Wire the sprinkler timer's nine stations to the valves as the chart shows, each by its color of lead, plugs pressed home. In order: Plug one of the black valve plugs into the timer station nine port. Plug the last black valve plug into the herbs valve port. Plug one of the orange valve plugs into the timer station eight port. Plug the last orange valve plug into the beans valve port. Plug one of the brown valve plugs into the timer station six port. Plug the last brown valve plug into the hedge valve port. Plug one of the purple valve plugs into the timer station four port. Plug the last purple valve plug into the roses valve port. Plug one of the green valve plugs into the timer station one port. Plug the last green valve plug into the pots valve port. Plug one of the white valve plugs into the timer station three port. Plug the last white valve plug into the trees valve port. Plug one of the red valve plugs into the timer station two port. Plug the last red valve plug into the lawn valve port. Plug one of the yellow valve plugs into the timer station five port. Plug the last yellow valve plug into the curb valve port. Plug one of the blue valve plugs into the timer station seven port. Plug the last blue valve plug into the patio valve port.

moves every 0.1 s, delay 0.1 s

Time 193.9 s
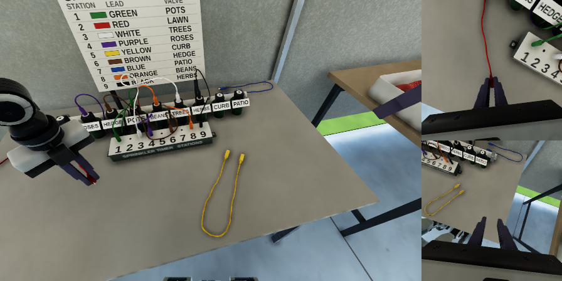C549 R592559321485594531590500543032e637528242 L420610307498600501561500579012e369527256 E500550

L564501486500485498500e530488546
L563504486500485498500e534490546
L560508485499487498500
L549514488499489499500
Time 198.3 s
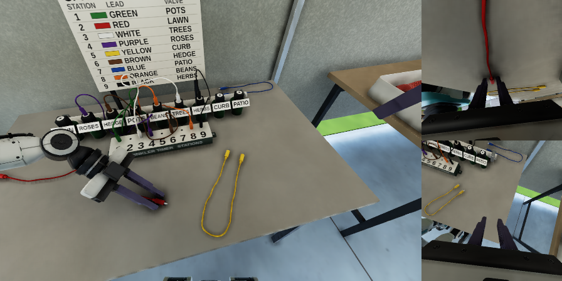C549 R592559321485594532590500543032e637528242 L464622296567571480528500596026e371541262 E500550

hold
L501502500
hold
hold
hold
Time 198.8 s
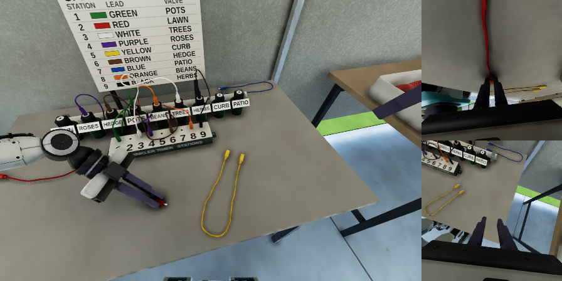C549 R592559321485594532590500543032e637528242 L464622296567571480528500596012e371541262 E500550

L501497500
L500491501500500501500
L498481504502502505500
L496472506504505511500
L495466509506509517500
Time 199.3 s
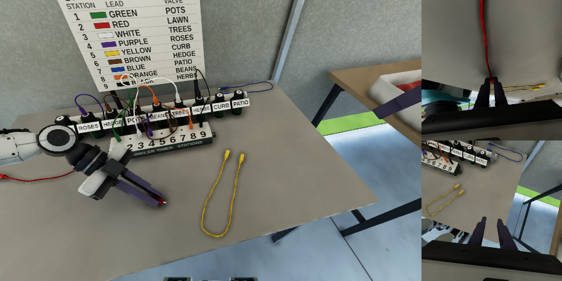C549 R592559321485594531590500543032e637528241 L464619296566572480528500596012e371539261 E500550

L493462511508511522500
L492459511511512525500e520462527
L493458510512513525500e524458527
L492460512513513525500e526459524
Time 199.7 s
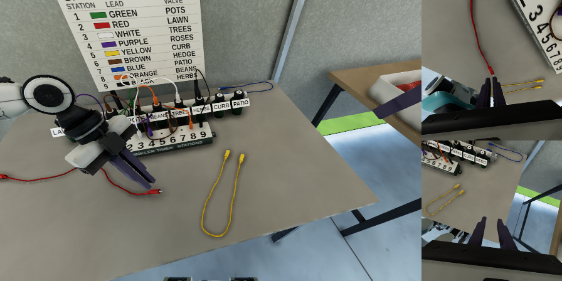C549 R592559321485594531590500543032e637528241 L461603300541589482541499591007e376527270 E500550

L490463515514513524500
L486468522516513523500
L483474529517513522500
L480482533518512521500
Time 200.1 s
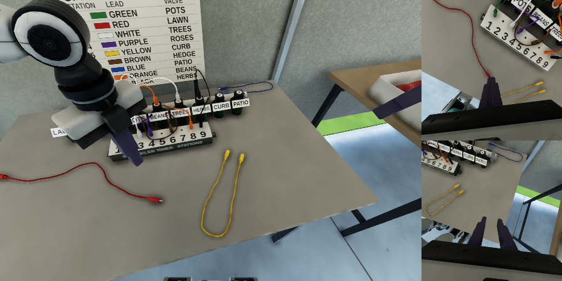C549 R592559321485594532590500543032e637528242 L456584308499600502561499579000e388510279 E500550

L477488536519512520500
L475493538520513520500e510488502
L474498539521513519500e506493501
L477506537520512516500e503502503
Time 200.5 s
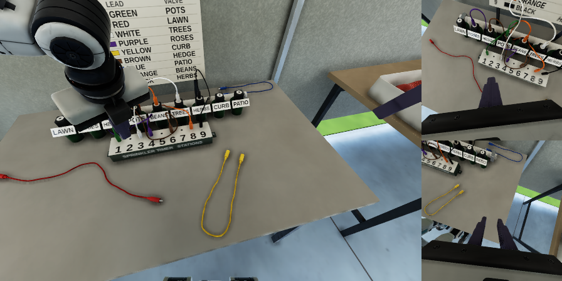C549 R592559321485594531590500543032e637528242 L446578324472590533575499566000e395503281 E500550

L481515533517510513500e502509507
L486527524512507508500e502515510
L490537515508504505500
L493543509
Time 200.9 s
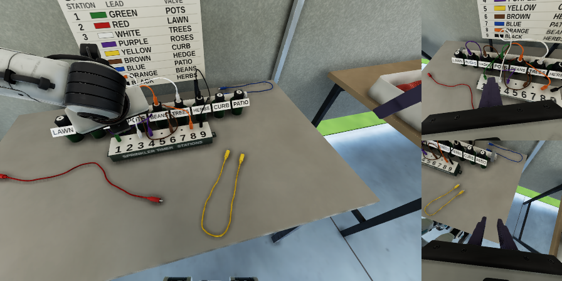C549 R592559321485594532590500543032e637527242 L438582337462573557584500555000e396506284 E500550

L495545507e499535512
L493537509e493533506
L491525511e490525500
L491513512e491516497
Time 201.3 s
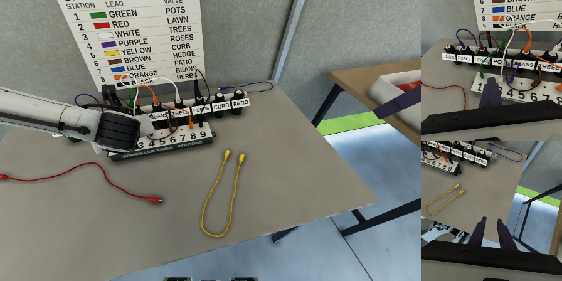C549 R592559321485594531590500543032e637528241 L434602343461569561585500553000e396519289 E500550

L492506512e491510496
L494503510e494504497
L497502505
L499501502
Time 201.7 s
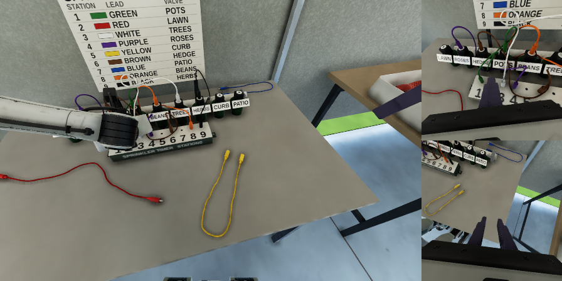C549 R592559321485594532590500543032e637528241 L431606348462569561585500553000e393524288 E500550

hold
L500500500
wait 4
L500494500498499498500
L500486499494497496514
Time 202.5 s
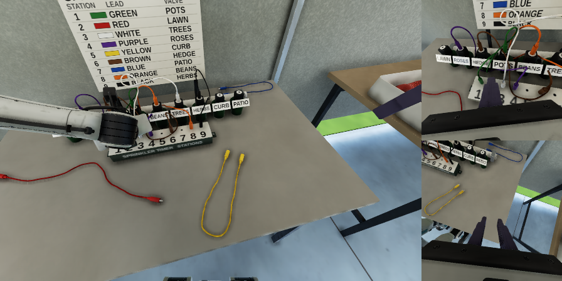C549 R592559321485594532590500543032e637528241 L431606348462569561585500553000e393524288 E500550

L500476497489493492510
L502468495485490489525
L504462490482488485500e496479490
L507461483480487483524
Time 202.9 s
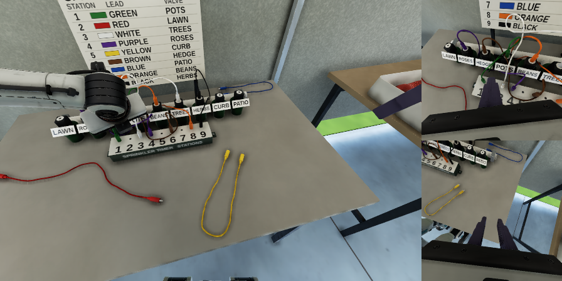C549 R592559321485594532590500543032e637528242 L431596347465581547579499561008e391519284 E500550

L511469474480486481500
L513480465481486480500
L515490460482486479500
L516499456483486478500
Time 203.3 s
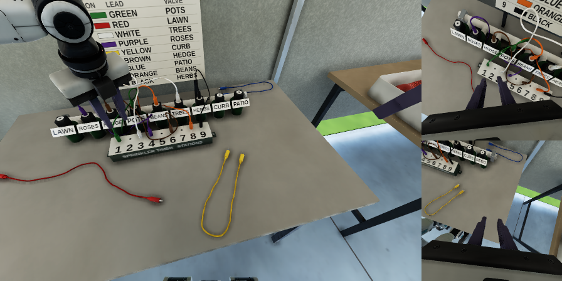C549 R592559321485594532590500543032e637528241 L435583338481597518567499575032e387514280 E500550

L517506454484486477500e476515477
L517509454485486476500e474517471
L516516457486486476500
L514523462488486475500
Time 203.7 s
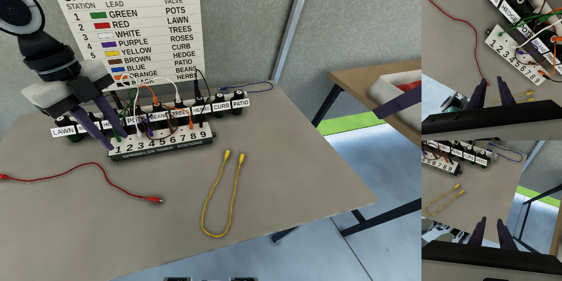C549 R592559321485594531590500543032e637528241 L443583317519598492547499588032e377520270 E500550

L511530469489486475500
L508536476491487476500
L508539484494490480500
L508539491496492485500
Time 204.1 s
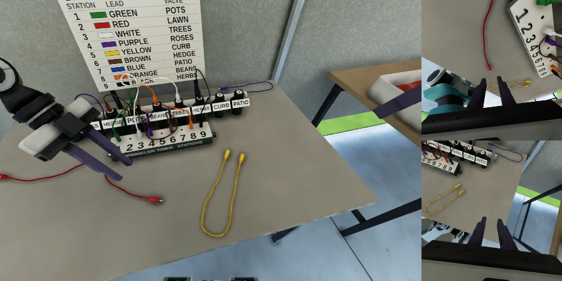C549 R592559321485594532590500543032e637528242 L448593304552584485529499596032e367532253 E500550

L508535495497495491500
L508529497499498496500
L506520497
L504512498
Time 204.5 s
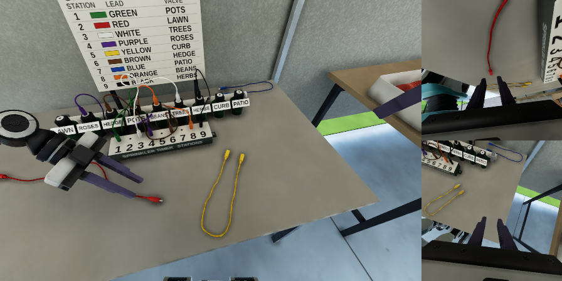C549 R592559321485594532590500543032e637528242 L452609300569571486520500598032e367538251 E500550

L502506500
hold
hold
hold
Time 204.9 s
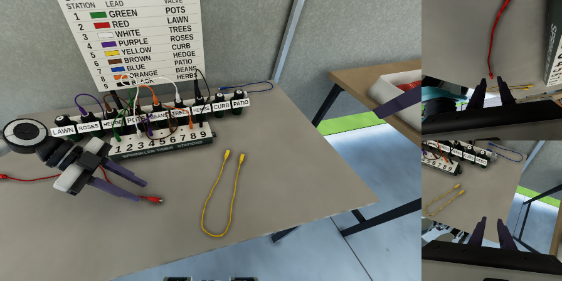C549 R592559321485594532590500543032e637528242 L453614300569571486520500598032e367539252 E500550

L505506498500499500496
L511513497500499500494e503501508
L514516496e504501511
L513514496500500500504
